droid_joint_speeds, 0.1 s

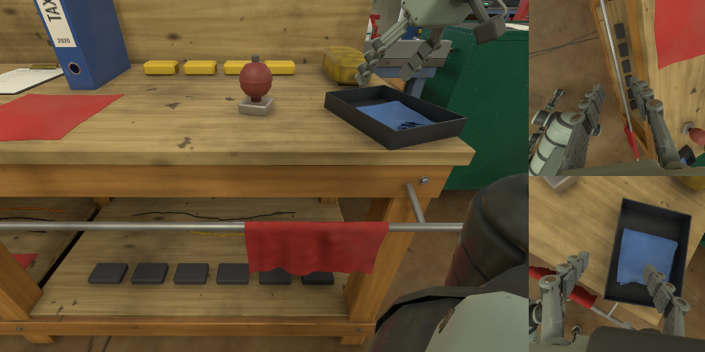R joints 81 120 -47 117 98 -91 26, 331 -572 981, 46 -21 -86, -42 -91 0, 86. L joints 134 26 -116 69 -50 80 -98, 651 103 1047, 25 -24 -94, 66 -67 35, 44. Torso joints 229. Camera 130 -62 1106, 58 -58 -57, -70 -71 0

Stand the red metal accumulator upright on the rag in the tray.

[-0.37, -0.62, 0.38, -0.23, -0.22, -0.21, 0.34, 0.00, 0.00, 0.00, 0.00, 0.00, 0.00, 0.00, 0.00, 0.62, 0.000]
